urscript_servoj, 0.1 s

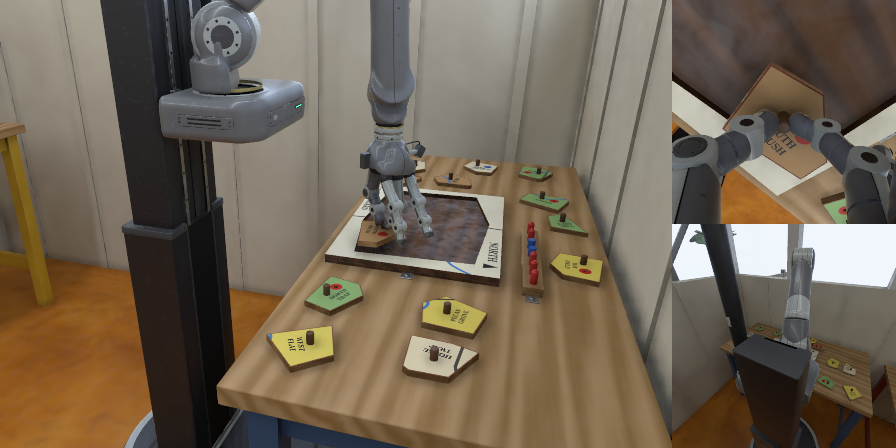R joints -19 35 -2 142 -5 4 62, 364 86 68, 1 -2 -100, 76 -66 2, 7, tips 0 -17 175, 30 108 170, 0 14 178, -30 96 176. Torso joints 916. Base. Camera 578 -990 517, -27 88 -39, 96 29 1
servoj([-0.3328, 0.6167, -0.0358, 2.4727, -0.0874, 0.0622, 1.0743])
rq_move(243)
set_thumb([0.000, -0.017, 0.175])
set_index([0.030, 0.108, 0.170])
set_middle([0.000, 0.014, 0.178])
set_ring([-0.030, 0.096, 0.176])
set_torso([0.916])
set_base([0.000, 0.000, 0.0000])

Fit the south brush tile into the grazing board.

servoj([-0.3409, 0.6266, -0.0373, 2.4733, -0.0716, 0.0532, 1.0892])
rq_move(255)
set_thumb([0.000, -0.006, 0.172])
set_middle([0.000, -0.002, 0.171])
set_ring([-0.030, 0.095, 0.176])
set_base([0.000, 0.000, 0.0002])
